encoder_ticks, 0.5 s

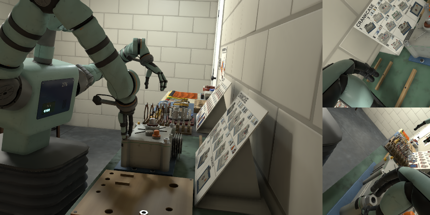R joints 150 41 -145 117 22 35 61, 396 -32 979, 1 1 -100, -17 99 1, 28, tips 12 19 105, 18 60 105, 4 60 105. L joints -32 93 71 129 125 -90 54, 365 360 1093, 0 0 -100, -98 19 0, 66, tips 13 0 105, 20 -79 106, 5 -78 105. Torso joints 201. Camera 742 -872 1241, -26 95 -18, 96 28 6
3757,2519,402,3376,2294,2442,2740,28,12,19,105,18,60,105,4,60,105,1687,3111,2860,3516,3473,1023,2659,66,13,0,105,20,-79,106,5,-78,105,201

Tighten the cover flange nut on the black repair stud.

3581,2491,610,3149,1740,2909,2520,28,12,19,105,18,59,105,4,60,105,1687,3107,2858,3518,3471,1025,2658,66,13,0,105,20,-79,106,6,-79,105,202
